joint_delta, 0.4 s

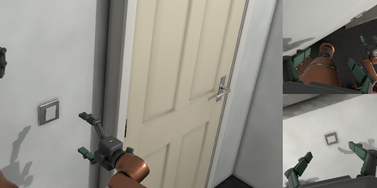R joints 5 82 -26 125 50 14 110, 574 -279 1205, 71 71 0, 0 0 -100, 135. L joints 168 -24 134 93 54 114 149, 432 13 1478, 0 0 -100, 0 -100 0, 138. Torso joints 514. Camera -655 -400 2070, 87 -5 -49, -1 -100 9

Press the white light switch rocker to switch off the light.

R545465481493499461494449
